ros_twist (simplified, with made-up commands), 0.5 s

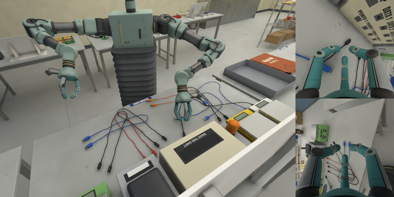R 503 -335 223, 74 0 -67, -67 0 -74, 27, tips 0 -21 146, 19 11 147, -18 11 147. L 552 284 62, 71 0 -70, 70 0 71, 27, tips 0 21 147, 19 -11 147, -18 -11 147. Base. Camera 1102 92 670, -77 -1 -63, 2 100 -4

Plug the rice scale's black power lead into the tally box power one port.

right_twist: {linear: {x: 0.000, y: 0.000, z: 0.000}, angular: {x: 0.00, y: 0.00, z: 0.00}}
right_gripper: {position: 0.027}
right_thumb: {thumb_x: 0.000, thumb_y: 0.000, thumb_z: 0.000}
right_index: {index_x: 0.000, index_y: 0.000, index_z: 0.000}
right_middle: {middle_x: 0.000, middle_y: 0.000, middle_z: 0.000}
left_twist: {linear: {x: 0.003, y: -0.003, z: -0.004}, angular: {x: 0.00, y: 0.00, z: -0.02}}
left_gripper: {position: 0.027}
left_thumb: {thumb_x: 0.000, thumb_y: 0.000, thumb_z: 0.000}
left_index: {index_x: 0.000, index_y: 0.000, index_z: 0.000}
left_middle: {middle_x: 0.000, middle_y: 0.000, middle_z: 0.000}
cmd_vel: {linear: {x: 0.000, y: 0.000}, angular: {z: 0.000}}
